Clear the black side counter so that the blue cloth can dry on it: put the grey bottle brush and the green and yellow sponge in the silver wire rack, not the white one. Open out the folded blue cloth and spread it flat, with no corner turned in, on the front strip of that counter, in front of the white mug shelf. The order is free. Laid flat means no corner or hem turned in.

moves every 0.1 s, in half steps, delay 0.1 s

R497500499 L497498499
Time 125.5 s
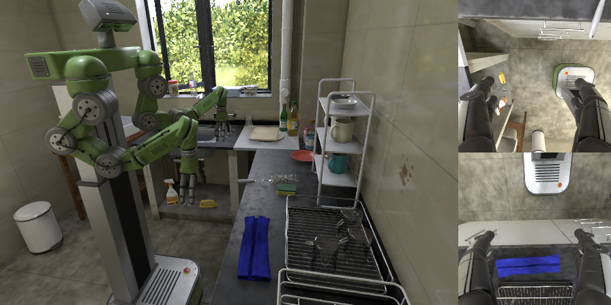C524 R457636467500600500522500597126t518426647i518574647m482574647r482426647e385601466 L484636624500600500477500403126t518574647i518426647m482426647r482574647e426595578

hold
L499500498500504500500
L501502497500510500500
L500502496500514500500
L502504495500520500500
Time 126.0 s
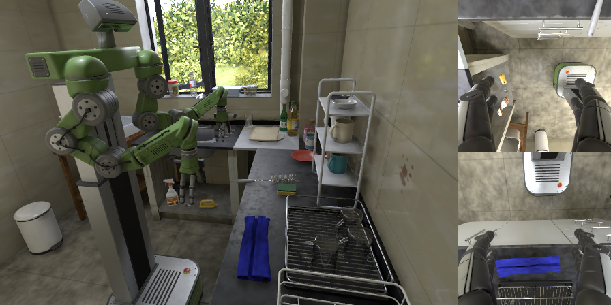C524 R457636467500600500522500597126t518426647i518574647m482574647r482426647e385601466 L485636623500600500473500404126t518574647i518426647m482426647r482574647e426595578

L505504493502528499500
L507506492502534499500e504508498
L506508490500538500500e504512498
Re500498500 L508510489499544498500e504512498
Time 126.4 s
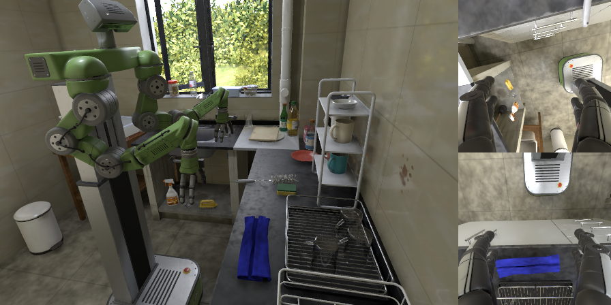C524 R457636467500600500522500597126t518426647i518574647m482574647r482426647e385601466 L486638622500600500452500412126t518574647i518426647m482426647r482574647e426596578

L513510489501550497500
R497498499 L512512488502556499500
L513512485500560500500
L515514484500564500500
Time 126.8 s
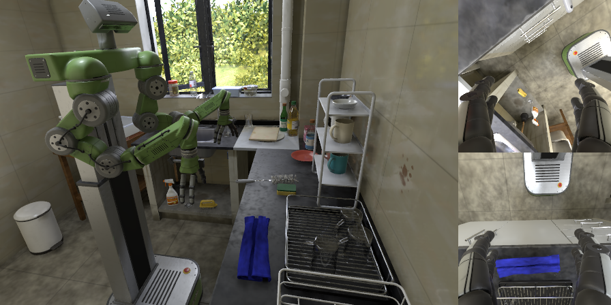C524 R457636467500600500522500597126t518426647i518574647m482574647r482426647e385601466 L489641620500600501422501438126t518574647i518426647m482426647r482574647e427597577

L516514483502570499500
L516516481502574499500
L515518480502578499500
L518518478502582499500
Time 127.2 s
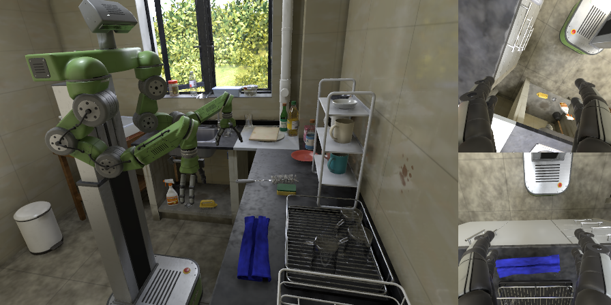C524 R457636467500600500522500597126t518426647i518574647m482574647r482426647e385601466 L493645616501600501401501486126t518574647i518426647m482426647r482574647e428597576

L518518478502586499500
L519518475502590499500
L518520473504592498500
L518520473504594498500
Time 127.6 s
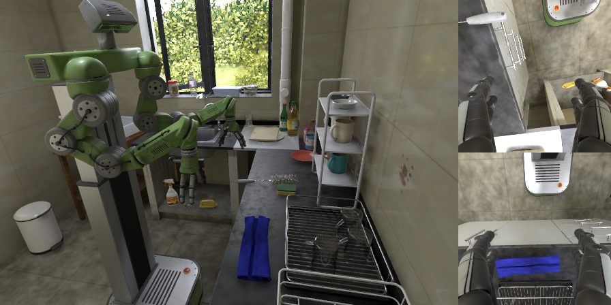C524 R457636467500600500522500597126t518426647i518574647m482574647r482426647e385601466 L498649611502600502414501550126t518574647i518426647m482426647r482574647e429597575

L518520473504596498500
L519520471504598498500
L518522469504600498500
L518520469504600498500
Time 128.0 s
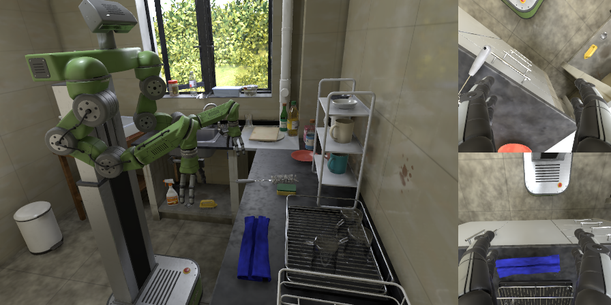C524 R457636467500600500522500597126t518426647i518574647m482574647r482426647e385601466 L502654605504600502469499595126t518574647i518426647m482426647r482574647e429598573

L518520467504600500500
L519520466505602497500
L517520465505602497500
L514520464507600497500
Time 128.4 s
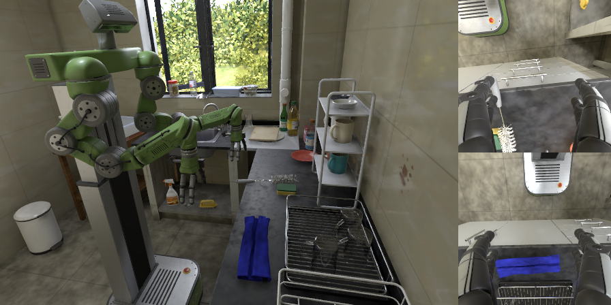C524 R457636467500600500522500597126t518426647i518574647m482574647r482426647e385601466 L507659598506600501544496590126t518574647i518426647m482426647r482574647e430598571

L514520464507600497500
L514520464508598498500
L515518466508596498500
L512518465507594497500
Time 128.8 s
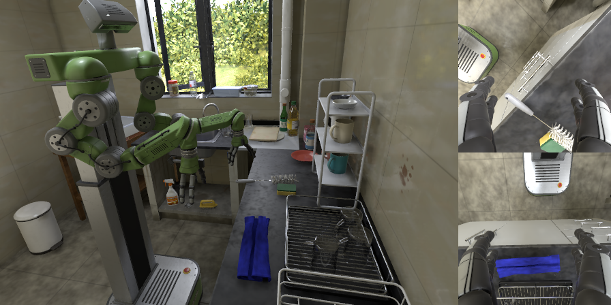C524 R457636467500600500522500597126t518426647i518574647m482574647r482426647e385601466 L510664590509600502593491536126t518574647i518426647m482426647r482574647e430598569

L512516465507592497500
L510516466507590497500
L509514467507588497500
L509514467507584497500
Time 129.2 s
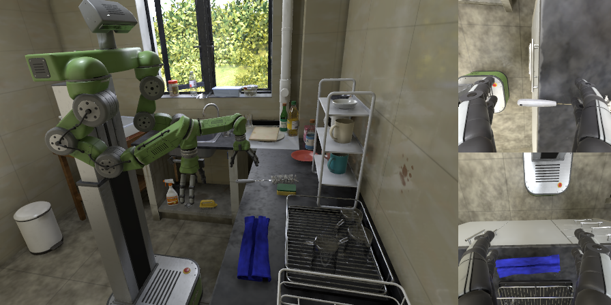C524 R457636467500600500522500597126t518426647i518574647m482574647r482426647e385601466 L513668583511599500594490468126t518574647i518426647m482426647r482574647e431599568

L508512470507578497500
L506512471507574497500
L506512471508572494500
L505512473506568495500
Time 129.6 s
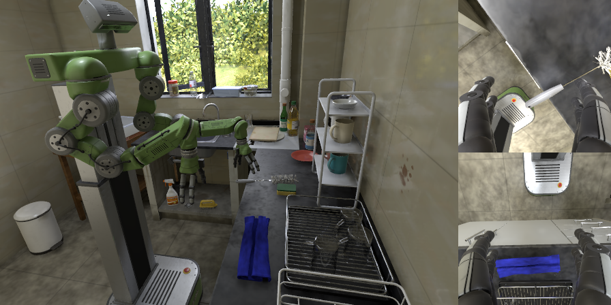C524 R457636467500600500522500597126t518426647i518574647m482574647r482426647e385601466 L515671576513599499560491420126t518574647i518426647m482426647r482574647e431599566

L503510474507562497500
L502508477507556497500
L501508479505552497500
L502506481505546496500
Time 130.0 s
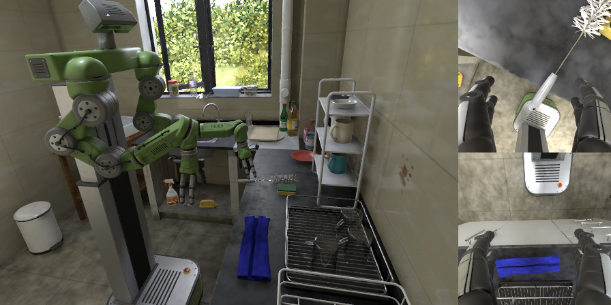C524 R457636467500600500522500597126t518426647i518574647m482574647r482426647e385601466 L517673571515599498518495402126t518574647i518426647m482426647r482574647e431600565

L502504481505540496500
L501504484505536497500
L499504489504530498500
L500502491502524499500
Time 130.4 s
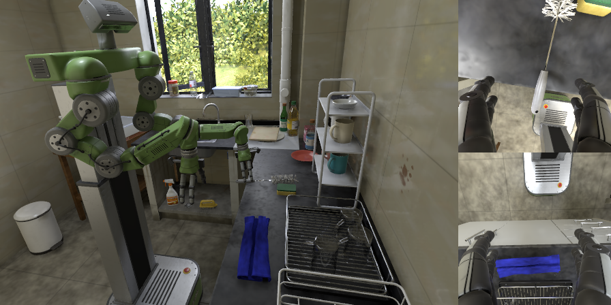C524 R457636467500600500522500597126t518426647i518574647m482574647r482426647e385601466 L517675567516599497488499401126t518574647i518426647m482426647r482574647e431600564

L498502492501518497500
L499500494501512497500
hold
hold
